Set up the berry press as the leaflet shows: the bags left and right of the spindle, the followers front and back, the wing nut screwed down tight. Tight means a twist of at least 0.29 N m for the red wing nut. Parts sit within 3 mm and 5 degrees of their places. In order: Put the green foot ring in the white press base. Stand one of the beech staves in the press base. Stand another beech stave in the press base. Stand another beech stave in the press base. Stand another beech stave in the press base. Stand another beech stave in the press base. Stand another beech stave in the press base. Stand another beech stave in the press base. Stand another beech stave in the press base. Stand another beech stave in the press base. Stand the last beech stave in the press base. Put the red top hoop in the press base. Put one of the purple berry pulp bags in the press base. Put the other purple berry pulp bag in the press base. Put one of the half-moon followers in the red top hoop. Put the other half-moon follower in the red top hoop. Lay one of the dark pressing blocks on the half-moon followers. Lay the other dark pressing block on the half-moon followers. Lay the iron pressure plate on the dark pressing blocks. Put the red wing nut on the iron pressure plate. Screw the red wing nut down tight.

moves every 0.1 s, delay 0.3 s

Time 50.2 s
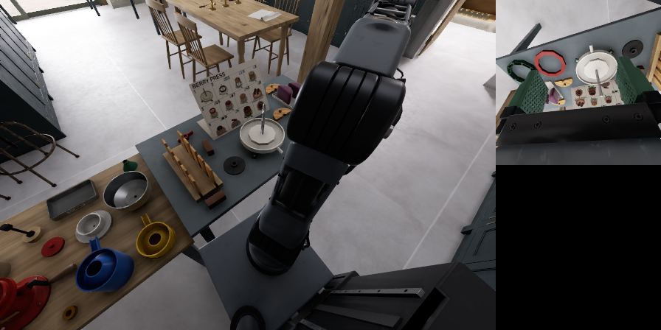C555 R572584364500600500416500446094e527536292

hold
B500500498
B499500492
B499500482
B499500473
B498500465
R501500500 B497500458
B497500451
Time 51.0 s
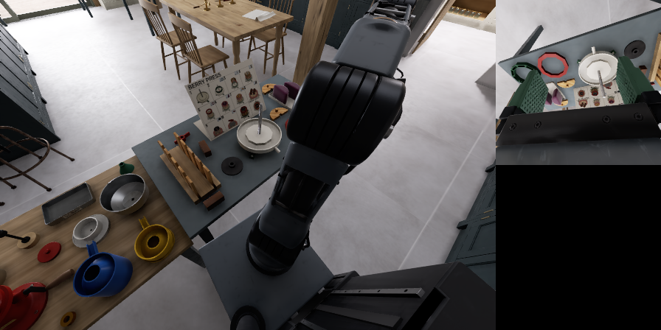C555 R572584364500600500416500446094e527536292

B497500444
B497500438
B496500433
B496500429
R500500499 B495500424
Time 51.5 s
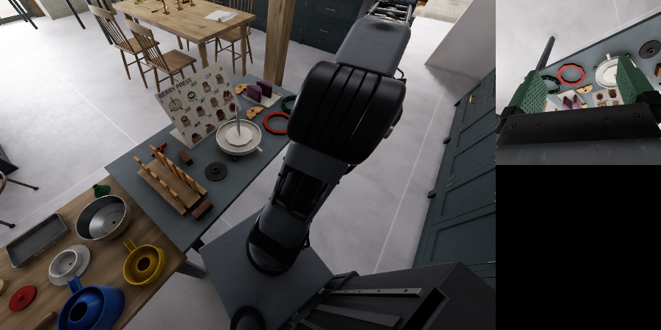C555 R572584364500600500416500446094e527536292

B495500421
B495500419
B495500419
B495500417
B496500418
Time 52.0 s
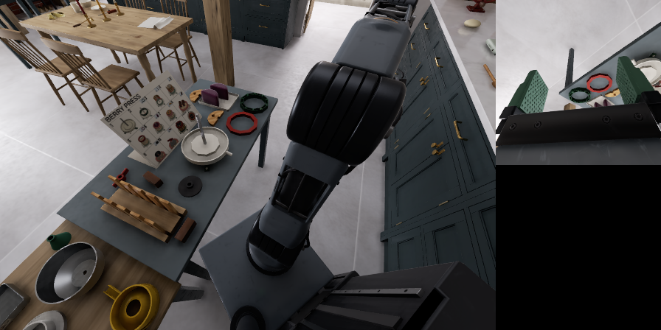C555 R572584363500600500416500446094e526536292

B496500420
B495500423
B495500427
B496500431
B496500436
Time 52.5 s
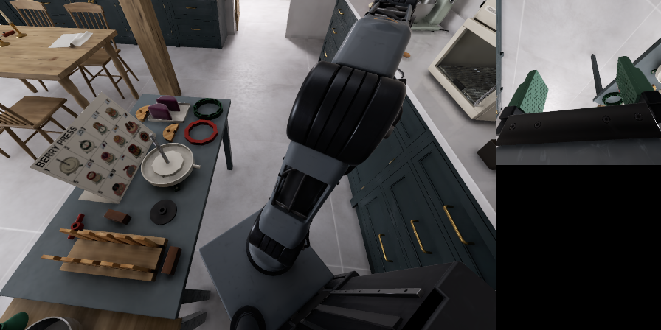C555 R572584363500600500416500446094e527536292

B496500442
B497500448
B497500455
B498500464
B498500472
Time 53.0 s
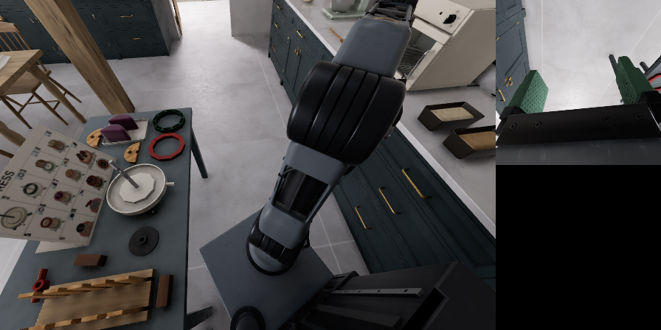C555 R572584363500600500416500446094e527536292

R499500501 B499500480
B499500488
B499500498
B500500510
B500500526
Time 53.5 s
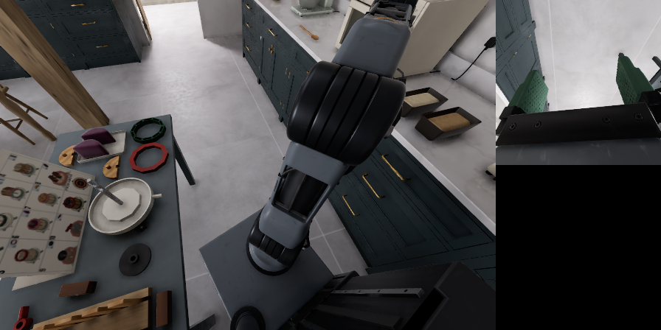C555 R572584364500600500416500446094e527536292

R498500501 B500500542
B500500554
B500500563
B500500568
B500500571
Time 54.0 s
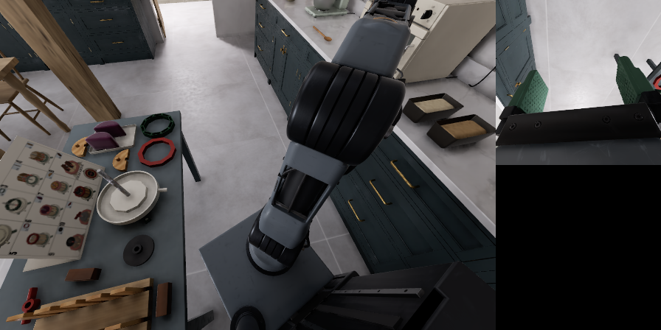C555 R572584364500600500416500446094e528536292

B500500570
B500500565
B500500557
B500500546
B501500531
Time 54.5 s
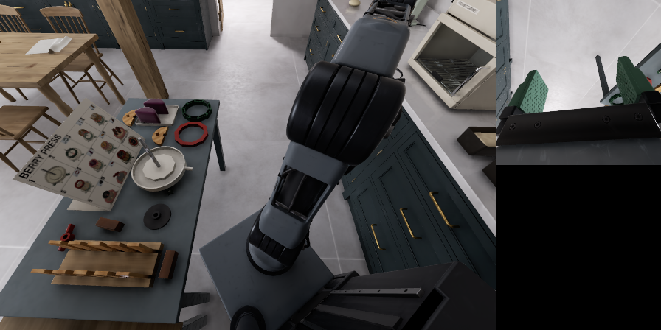C555 R572584364500600500416500446094e528536292

B501500515
R501500500 B503500501
B512500489
B524499478
B536499469
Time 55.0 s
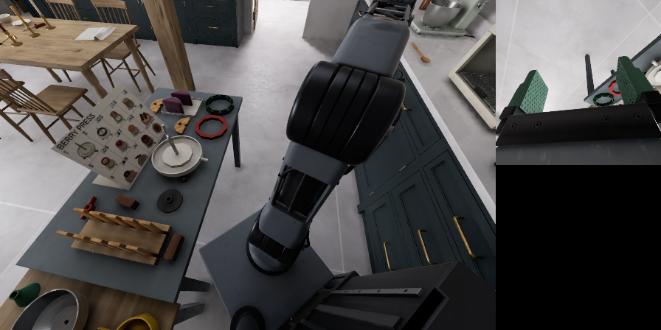C555 R572584364500600500416500446094e527536292

R500500501 B545498463
B553498456
B559497450
B563497447
B564497446
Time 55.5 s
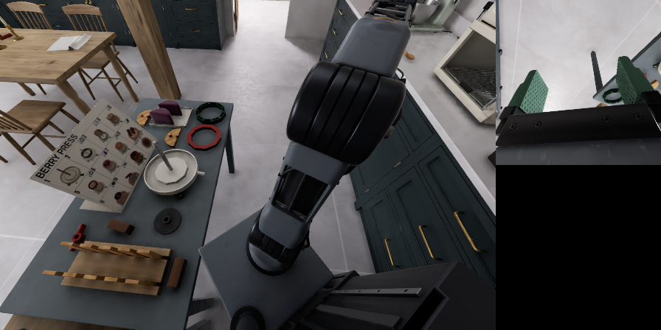C555 R572583364500600500416500446094e528536290

B562497449
B559497451
B553498456
B544498464
B534499471
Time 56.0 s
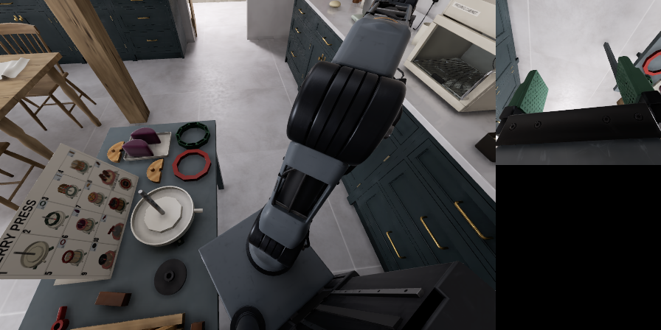C555 R572584364500600500416500446094e529536289

B523499481
B511500492
R500500499 B503500500
B500500506
B499500513
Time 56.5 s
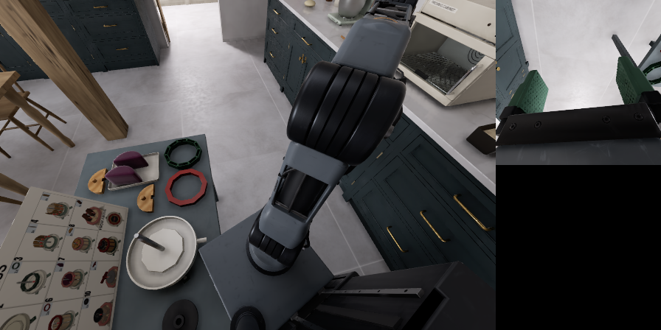C555 R572584363500600500416500446094e528536291

B499500520
B500500526
B500500532
R499500501 B500500539
B500500545
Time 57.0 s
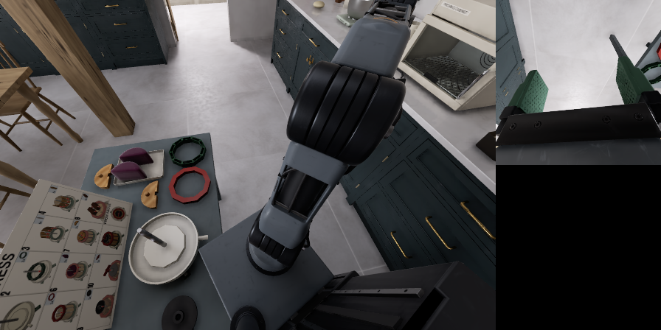C555 R572584364500600500416500446094e527536292

B500500550
B500500556
B500500560
B500500564
R499500500 B500500568
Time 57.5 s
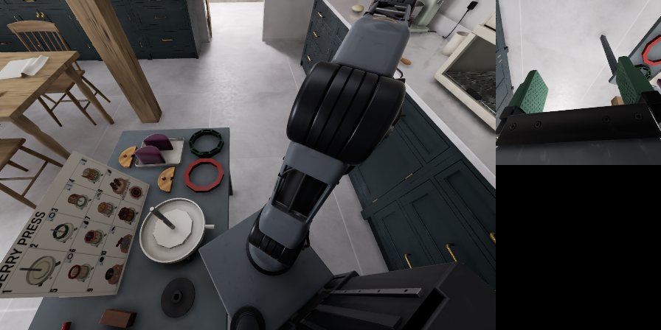C555 R572584364500600500416500446094e528536292

B500500572
B500500576
B500500578
B500500580
B500500583
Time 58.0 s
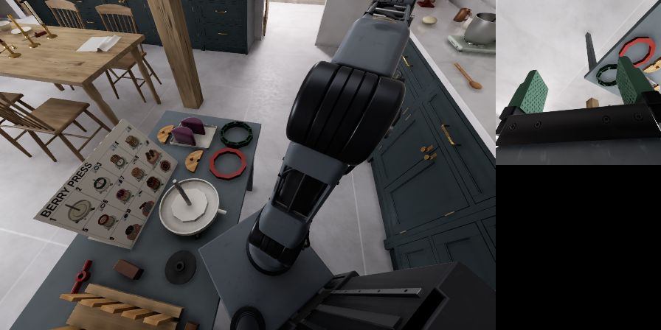C555 R572584364500600500416500446094e528536292

B501500583
B501500585
B500499585
B500500583
B500500582
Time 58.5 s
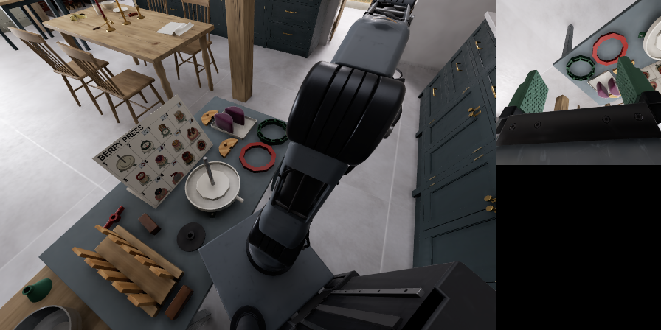C555 R572584364500600500416500446094e528536292

B500500582
B500500581
B500500576
B500500573
B500500570
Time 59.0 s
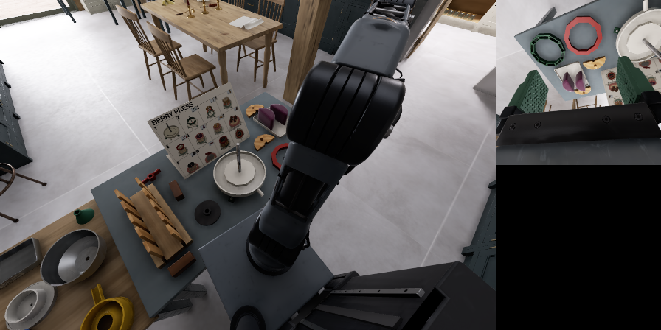C555 R572584364500600500416500446094e528536292

B500499567
B500499562
B500499557
B501499552
B501499547
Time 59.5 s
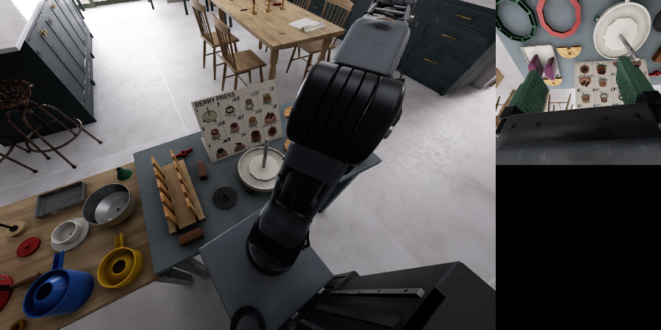C555 R572584364500600500416500446094e528536292

B500499541
R501500500 B500499535
B500499529
B500499523
B500499516
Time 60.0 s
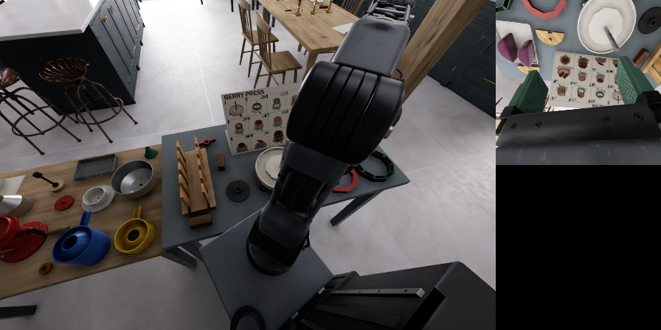C555 R572584364500600500416500446094e527536292

R501499499 B500499509
hold
hold
R501501500500500500460 B500500500
R506507499500499500460
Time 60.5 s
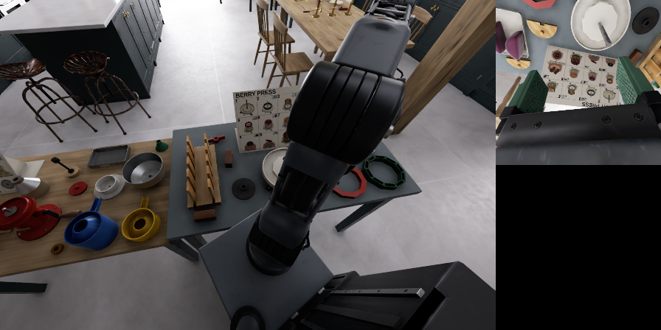C555 R572584364500600500416500446094e527536292

R512515498
R519524497500499500514
R525531497500498500460
R529537496500497500463
R531540496500497500500
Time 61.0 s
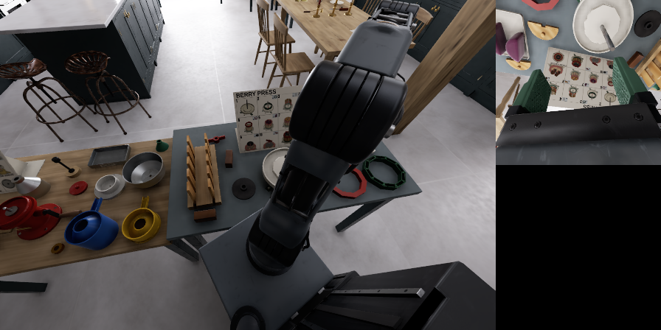C555 R576588363500600500417500445080e528537292

R532540496500497499500
R533541496500497499500
R534541496500497500500
R534541496500497500500
R534541496500498499500
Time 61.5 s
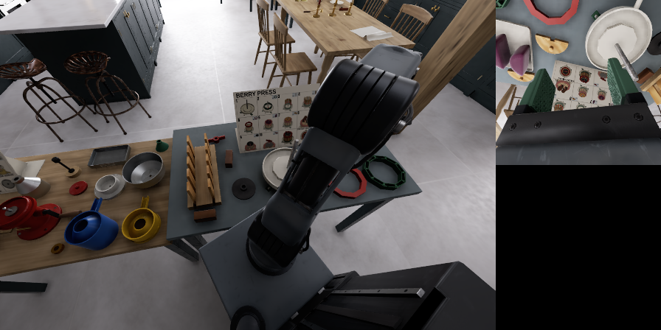C555 R592609361500600500420500440067e536539298

R534541496500498499500
R534540496500497499500
R534540496501497499500
R533540496501497500500
R533541496500497500500
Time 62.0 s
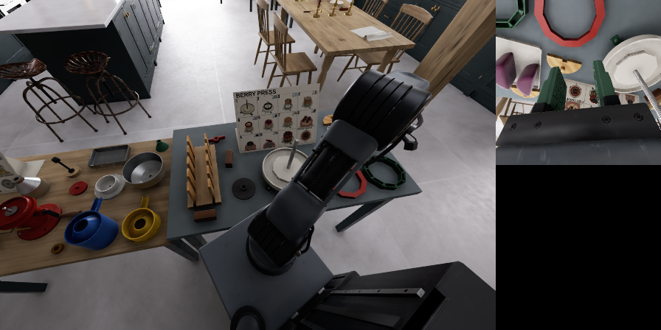C555 R611632358500600500423499436038e551547307

R534541496500497499500
R533540496500497499500
R533540497500497499500
R534541497500497499500
R532538496500497499500
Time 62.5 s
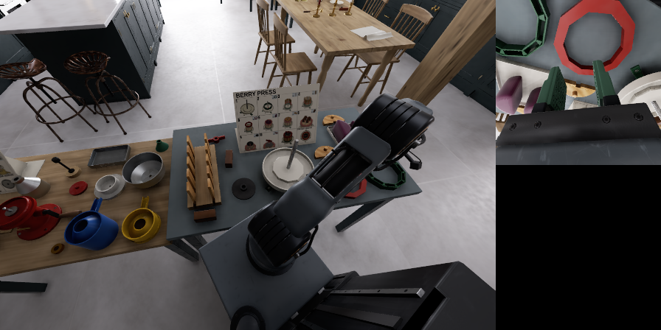C555 R629654356499600500427499432038e567562313

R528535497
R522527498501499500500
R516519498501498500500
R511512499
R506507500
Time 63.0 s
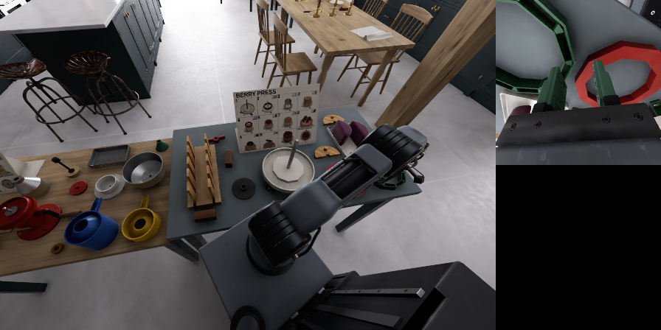C555 R646675354499600500430499429038e581583316

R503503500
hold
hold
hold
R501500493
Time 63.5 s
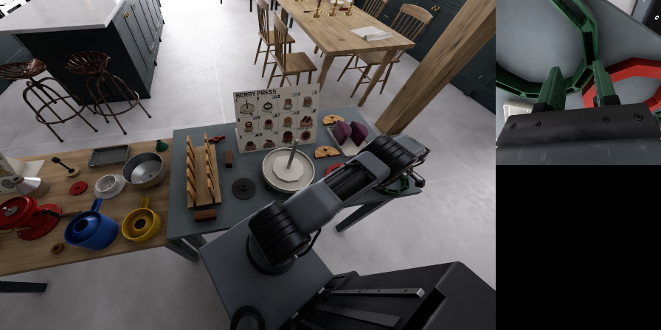C555 R650680353500600500431500427038e585592316

R501500486
R501499483
R501499485
R501500489499501500500
R501500493
hold
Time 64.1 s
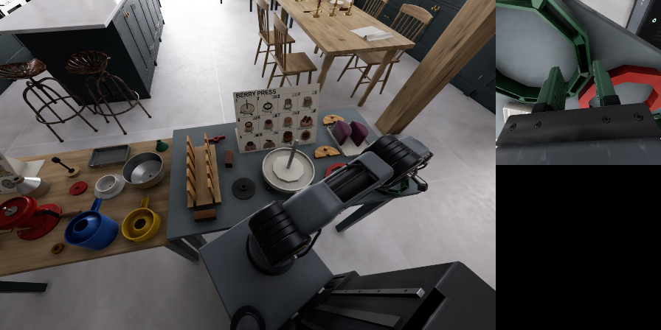C555 R651680349500600500431500427038e585589314

hold
hold
R499501501
R499503501
R500505501
R500505502
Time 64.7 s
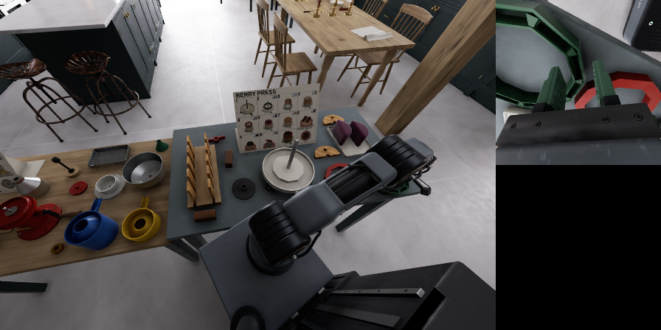C555 R651680345500600500431500428038e585588312

R500505502
R500505501
R500505501
R500505501
R500506500
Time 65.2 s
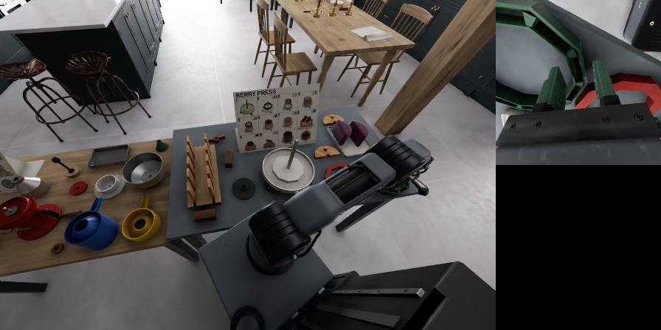C555 R651682346500600500431499428038e586590313

R500506499
R500505499
R500505500
R500504501
hold
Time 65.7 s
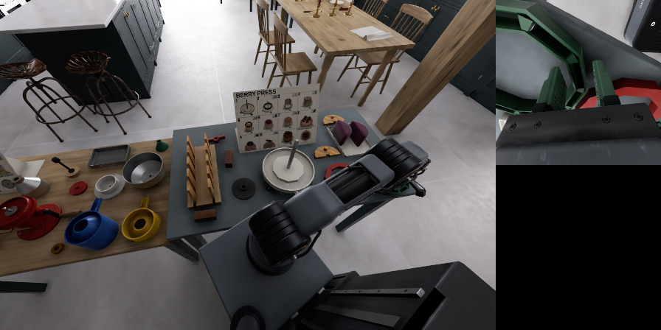C555 R651685346500600500431499428038e586592313

R500500500501500499500
R500500500501500499462
R500500500500500500500
hold
hold
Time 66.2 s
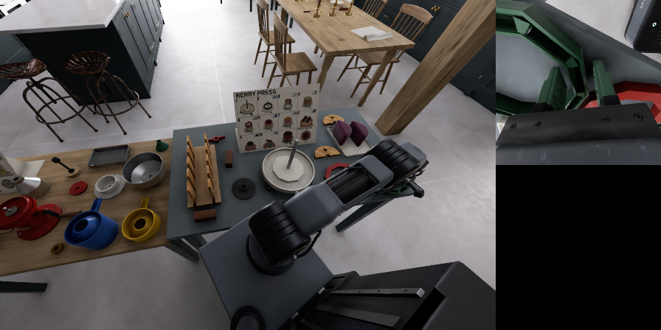C555 R651687346500600500431500428038e586593313

hold
hold
hold
hold
hold
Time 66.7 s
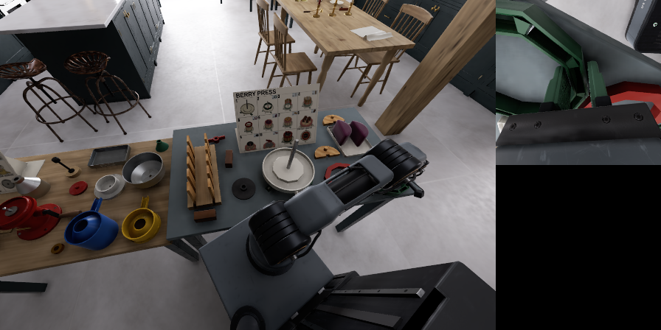C555 R651687346500600500431500428022e586593313

hold
R499489500
R498477500
R498463501
R493456501501499499500
R480454501501498499500
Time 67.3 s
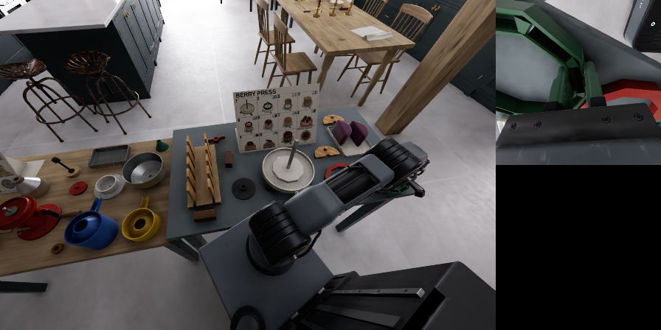C555 R650685346499600499431499428019e586592313

R467457501501497499500
R458463500501497499500
R454469500501496500500
R452474500500496501500
R502501500500500500500
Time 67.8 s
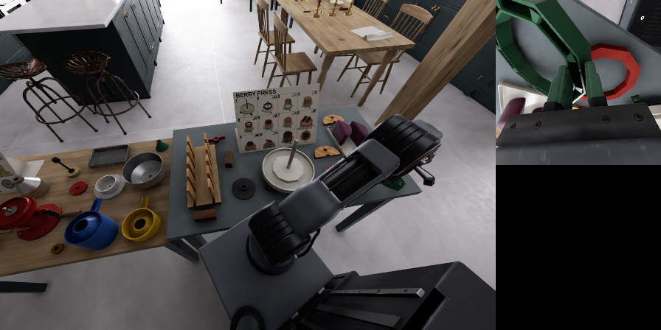C555 R640662346500600500433500426011e578572311

hold
hold
hold
hold
R504507498500502502538
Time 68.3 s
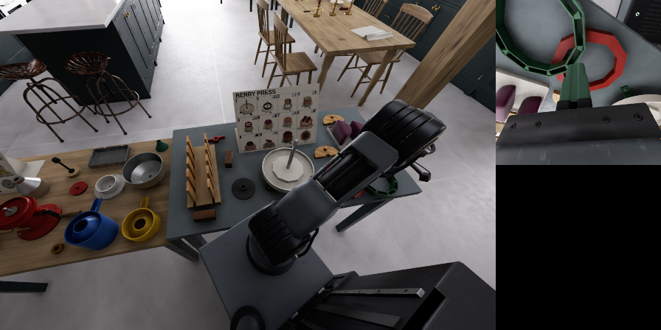C555 R632658346500600500435500424000e569563309

R506511496499503504500
R508516494499504507500
R510521492499505508500
R508525493499504507500
R504524495499503505500
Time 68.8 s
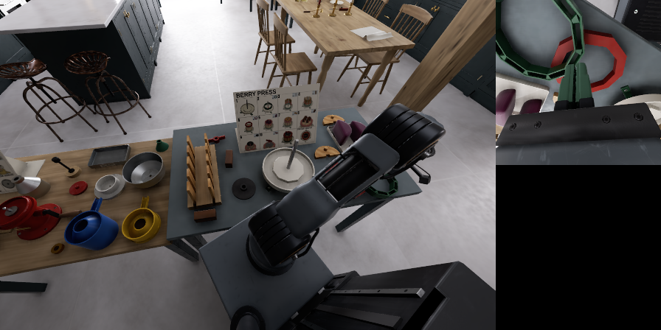C555 R634660345497600500432497426006e573565310

R501520497499502503500
R499514499
R498509500
R499505501
R500502500
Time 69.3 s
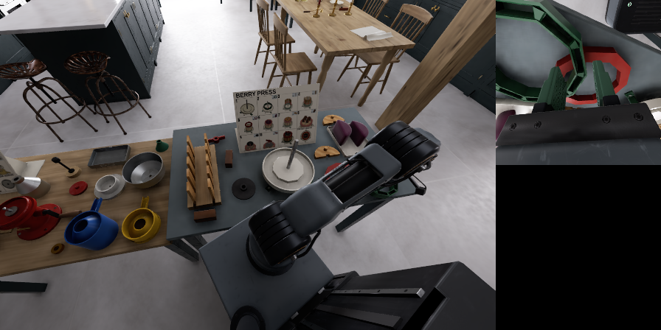C555 R637672342486599498429489431038e580576310

R500501500
hold
hold
hold
R500502500
R499504500501500500500
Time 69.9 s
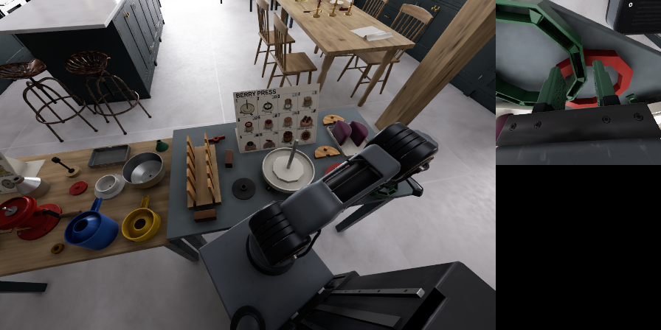C555 R636675342486599498429489431038e581578311

R499505499
R499505499501500500500
R500505500
R500505500
R499505500
R499505500
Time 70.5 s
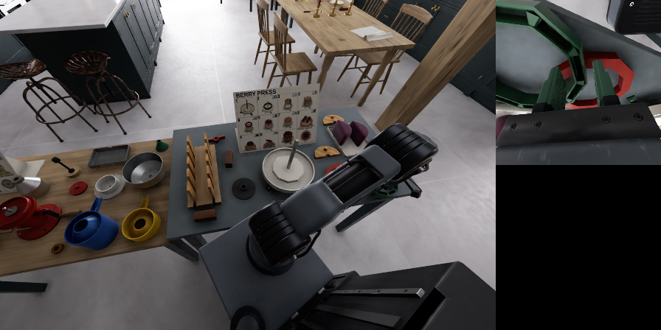C555 R636677342486599500429490431038e581578311

R499505500
R500505500
R500505500
R499504500
R499505500
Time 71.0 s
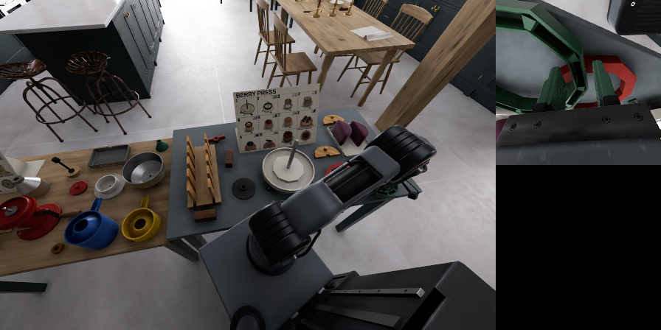C555 R636679342486599500429490431038e582580311

R499505500
hold
hold
R500499500500500500462
hold
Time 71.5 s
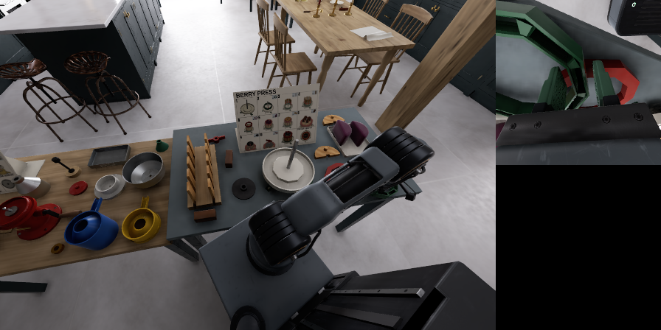C555 R636682342486599500429490431038e583581311

R500500500
hold
hold
hold
hold
hold
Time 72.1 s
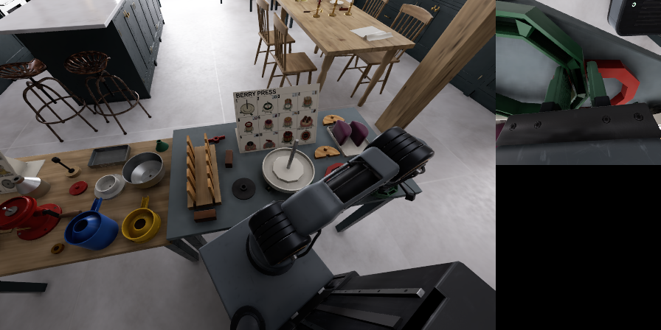C555 R636682342486599500429490431020e583581311

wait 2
R500494500
R500488500500500499500
R500483500501500495500
R500481500502500491500
R499484500502500491500
R499489500501500492500
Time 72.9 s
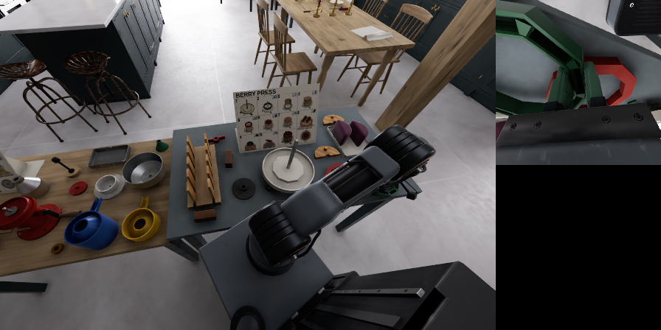C555 R635680342487599499429490431019e582580311

R500494500501500495500
R501495501501500497500
R500497500
R500498500501500498500
hold
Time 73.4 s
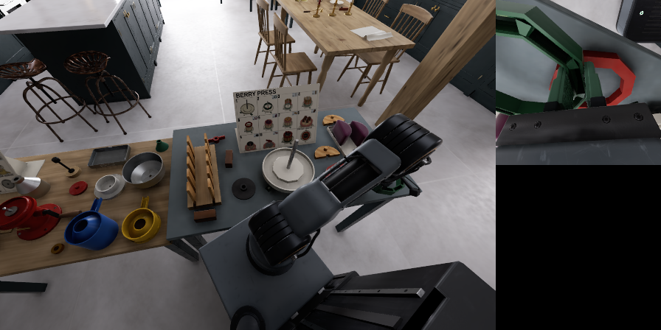C555 R635674342499600500428499431019e577571310

hold
R499488501
R496476501
R488467501501499499500
R479463502501498499500
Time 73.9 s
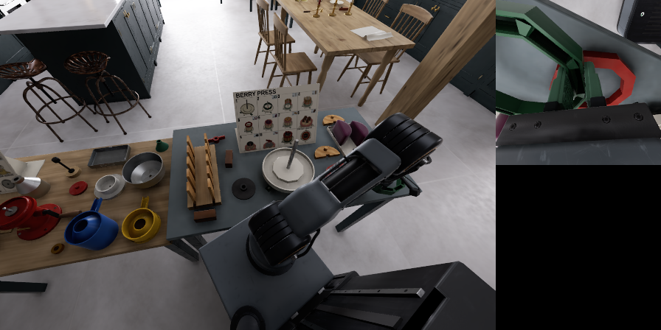C555 R635673342500600500428500431019e577571310

R468463503501496499500
R458465502501495499500
R454467502501495499500
R453468503501495499500
R453470503501495500500
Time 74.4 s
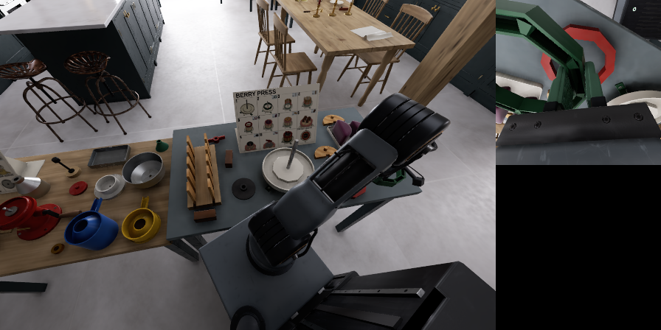C555 R623656343501600500431500427019e567558307

R453470503501495500500
R454470503501495500500
R454469503501495500500
R453469504501495500500
R453470503501495500500
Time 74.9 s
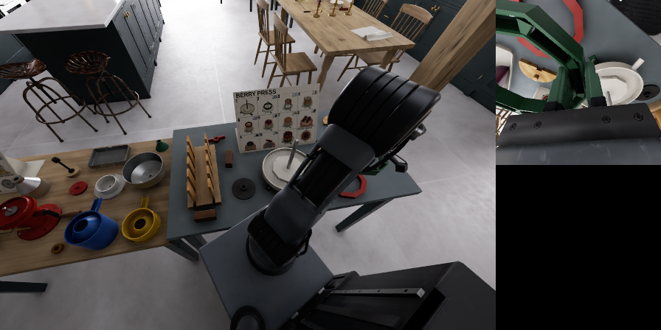C555 R598639344501600501438501421019e546543300

R454471503501495500500
R452472502501495500500
R449477502502494500500
R449487503502494500500
R454507503501495500500
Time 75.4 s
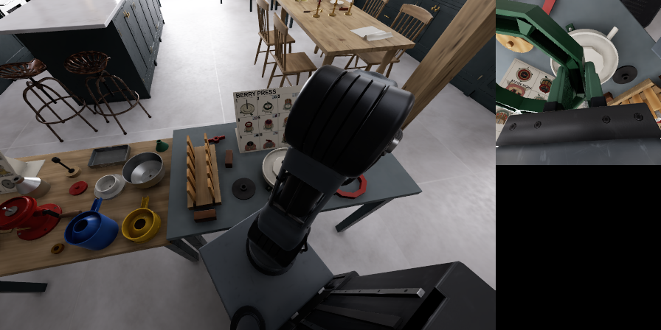C555 R572623346501600501446501416019e526536288

R463528503501496500500
R474543503501497500500
R483550502501498500500
R487552501
R487553501501499500500
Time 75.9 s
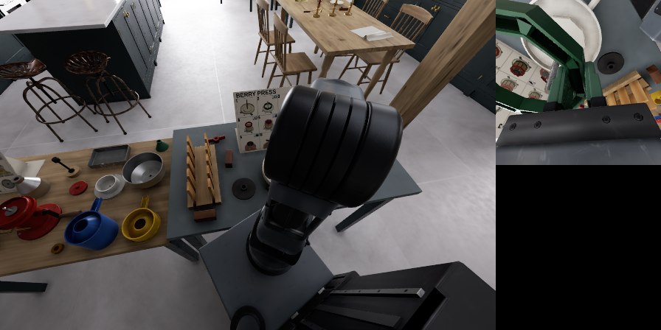C555 R548628348501600502455502411019e519535278

R487550501
R489547501502499499500
R492538500502499499500
R495527499
R497518499
